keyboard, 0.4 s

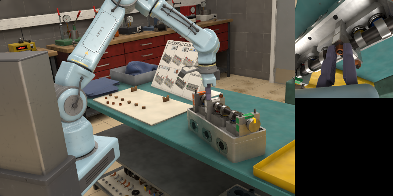R 191 369 1076, 0 100 0, 7 0 100, 12. Base. Camera 535, -3 32 95, 100 9 0

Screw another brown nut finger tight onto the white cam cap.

> d3 e24 j1 x12
